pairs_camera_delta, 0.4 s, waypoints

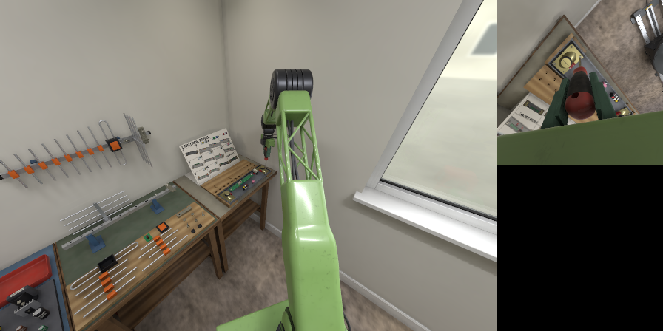R 125 -71 1155, 0 82 57, 39 52 -76, 32. Base. Camera 760, 0 -83 -56

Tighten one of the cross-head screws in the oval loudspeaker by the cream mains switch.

position x=-1 y=+1 z=-1 rotation rx=+0.0 ry=-28.9 rz=-20.3 grip=-32 | base forward=+0 left=+0 turn_left=+0.0
